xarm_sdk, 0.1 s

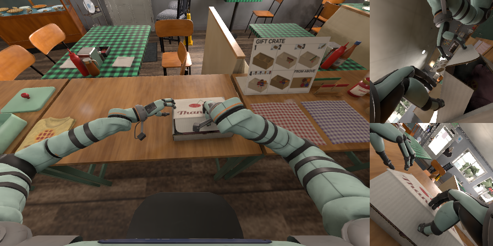R 444 -86 150, 14 1 -99, 99 7 14, 46, tips 12 10 104, 17 68 105, 4 69 106. L 494 60 141, 45 -55 -70, -32 63 -71, 30, tips 13 -13 105, 18 -55 106, 4 -57 105. Base. Head 0 47. Camera 144 1 543, 57 0 -82, 0 -100 0
right.set_servo_cartesian([443.8, -85.7, 150.1, 172.1, 0.1, 94.2])
right.set_gripper_position(483)
right.move_thumb(12.2, 10.3, 104.3)
right.move_index(17.3, 68.2, 105.1)
right.move_middle(3.6, 69.2, 105.5)
left.set_servo_cartesian([494.2, 59.7, 141.3, -134.8, 6.1, -147.0])
left.set_gripper_position(318)
left.move_thumb(12.8, -13.2, 104.8)
left.move_index(17.8, -55.2, 105.6)
left.move_middle(3.5, -56.8, 105.4)
base.move(0.0, 0.0, 0.0)
head.move(0.0, 47.0)

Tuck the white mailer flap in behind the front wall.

right.set_servo_cartesian([443.7, -85.5, 149.6, 172.2, 0.0, 94.3])
right.set_gripper_position(480)
right.move_thumb(12.4, 10.3, 104.3)
right.move_index(17.3, 68.1, 105.2)
right.move_middle(3.9, 68.1, 105.5)
left.set_servo_cartesian([507.5, 60.3, 155.5, -139.9, 5.1, -146.5])
left.set_gripper_position(264)
left.move_thumb(12.7, -13.4, 104.8)
left.move_index(17.8, -49.2, 105.6)
left.move_middle(3.5, -51.8, 105.4)
